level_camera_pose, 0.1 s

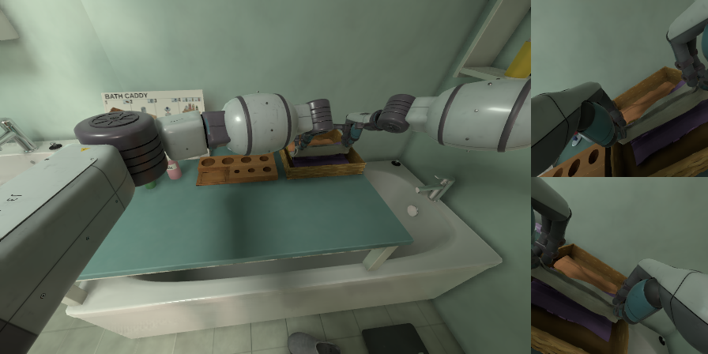R 336 408 687, -3 97 25, -10 -25 96, 0, tips 20 46 153, 30 64 155, 6 63 154. L 146 408 667, -2 97 25, 10 25 -96, 0, tips 22 -46 153, 30 -67 155, 6 -65 155. Base. Head -6 41. Camera 528, 0 66 75, 100 0 0
R584602422497597525490475596000t500500500i500500500m500500500 L536602417498597525510525404000t500500500i500500500m500500500 B500500500 E500500

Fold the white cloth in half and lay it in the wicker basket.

R584605420497597524490476597000t506535485i498476488m501491494 L536605415498597524510524403000t504465484i498524489m501511494
